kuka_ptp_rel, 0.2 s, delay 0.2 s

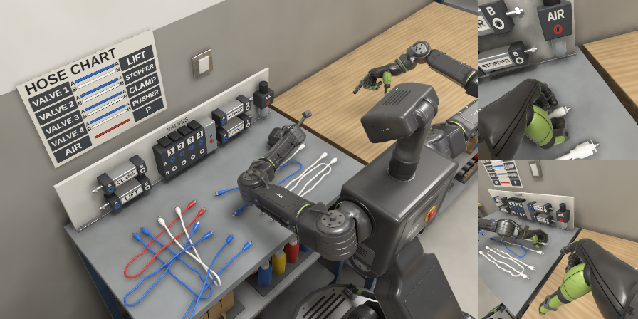R joints 60 100 -53 96 143 -69 -9, 366 -403 204, -17 65 -74, 97 26 0, 72, tips 15 -12 123, 15 105 124, 6 44 74, -10 40 66, -21 39 59. L joints 75 0 -90 75 36 -61 102, 556 -165 -3, 5 -43 -90, -99 -11 0, 14, tips 18 -27 106, 17 -67 108, 6 -43 74, -10 -40 66, -22 -40 59. Torso joints 377. Base. Camera -285 782 1147, 55 -46 -70, -67 -74 -4

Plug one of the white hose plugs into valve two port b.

L: GRIP(7.6)
L: SET_thumb({thumb_x -0.5, thumb_y -5.1, thumb_z -0.3})
L: SET_index({index_x 0.5, index_y 5.4, index_z -0.5})
L: SET_middle({middle_x 0.0, middle_y -1.0, middle_z 0.8})
